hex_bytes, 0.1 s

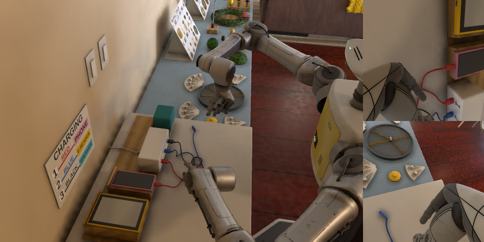R 143 851 1118, -45 88 -14, 75 46 48, 10, tips 15 32 134, 16 69 136, 6 47 80, -11 43 71. L 30 898 840, -38 15 91, 7 -98 19, 16, tips 15 -28 134, 16 -74 136, 7 -47 80, -11 -44 71. Base. Camera 1805, 1 63 78, 100 -2 0

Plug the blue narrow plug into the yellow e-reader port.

8637FC8B2750890809E768008008008008008008008008008008008008027FF7FD800800800D74800800800800800800800800800800800800800800800
